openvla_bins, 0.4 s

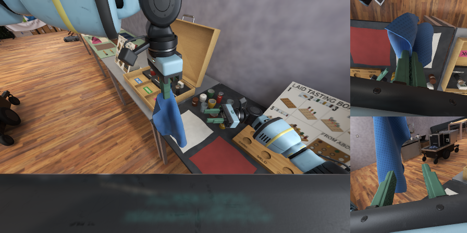R 151 -3 539, -100 1 -7, -5 -75 65, 44. L -30 -70 361, 0 66 75, -47 -67 58, 2. Base. Head 0 49. Camera 1438, 0 -66 -75

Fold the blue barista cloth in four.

128 128 128 128 128 128 102 128 128 128 128 128 128 10 128 128 128 128 128
